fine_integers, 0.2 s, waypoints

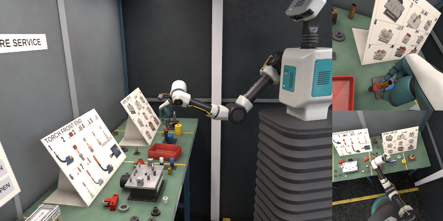R 579 -299 151, -1 0 -100, 47 -88 -1, 10, tips 15 29 125, 16 65 126, 7 43 72, -10 41 63, -22 39 58. Base. Camera 775 1044 600, -14 -95 -27, -99 16 -4
57948,-29933,15069,-30439,-7531,83,1018,1507,2888,12466,1552,6466,12573,665,4345,7223,-984,4102,6331,-2156,3937,5771,0,0,0

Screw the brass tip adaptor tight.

57956,-30000,15065,-27964,-14185,105,1018,1528,2907,12468,1539,6456,12571,665,4345,7423,-972,4082,6485,-2156,3937,5971,-1,-1,-2
